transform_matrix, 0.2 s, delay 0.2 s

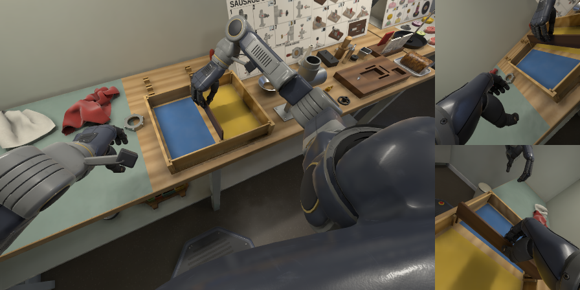R 532 -187 957, -1 10 -100, -12 99 10, 0, tips 15 40 123, 21 56 125, 4 54 125, -13 52 122, -27 52 109. L 401 95 1021, 14 -4 -99, -96 26 -14, 60, tips 15 -9 124, 21 -84 125, 4 -84 125, -12 -85 121, -28 -87 109. Base. Head -25 58. Camera 96 -29 1426, 48 -22 -85, -42 -91 0
right matrix: -0.993 -0.120 -0.006 0.532 -0.121 0.988 0.096 -0.187 -0.005 0.096 -0.995 0.957; gripper: 0.000; thumb: 0.015 0.040 0.123; index: 0.021 0.056 0.125; middle: 0.004 0.054 0.125; ring: -0.013 0.052 0.122; little: -0.027 0.052 0.109
left matrix: -0.260 -0.956 0.138 0.401 -0.966 0.257 -0.035 0.095 -0.002 -0.142 -0.990 1.021; gripper: 0.060; thumb: 0.015 -0.009 0.124; index: 0.021 -0.084 0.125; middle: 0.004 -0.084 0.125; ring: -0.012 -0.085 0.121; little: -0.028 -0.087 0.109
base: 0.000 0.000 0.000
head: -0.437 1.014

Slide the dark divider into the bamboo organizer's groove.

right matrix: -0.993 -0.114 -0.007 0.531 -0.114 0.989 0.096 -0.187 -0.004 0.096 -0.995 0.950; thumb: 0.018 0.065 0.111; index: 0.020 0.037 0.116; middle: 0.005 0.048 0.122; ring: -0.012 0.048 0.120
left matrix: -0.257 -0.956 0.137 0.401 -0.966 0.255 -0.034 0.095 -0.003 -0.141 -0.990 1.021; index: 0.021 -0.083 0.125; middle: 0.004 -0.083 0.125
head: -0.438 1.012
